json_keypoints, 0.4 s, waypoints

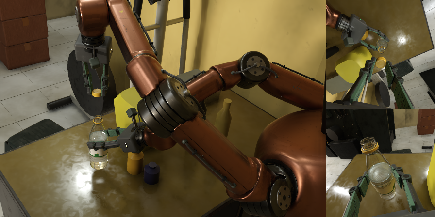R 672 398 120, 81 35 -47, 40 -92 0, 62. L 671 404 332, 13 -13 -98, 71 71 0, 30. Camera -193 928 989, 59 -56 -58, -64 -77 9
{"right": {"points": [575.2, 355.5, 176.2, 656.2, 435.2, 120.0, 688.7, 359.9, 119.8]}, "left": {"points": [655.6, 419.7, 450.0, 688.8, 422.3, 332.0, 653.2, 386.5, 332.0]}}

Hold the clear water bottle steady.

{"right": {"points": [575.3, 355.9, 176.3, 657.7, 432.8, 120.3, 687.7, 362.8, 120.1]}, "left": {"points": [656.2, 417.6, 433.2, 687.4, 418.1, 315.2, 655.8, 386.4, 315.2]}}
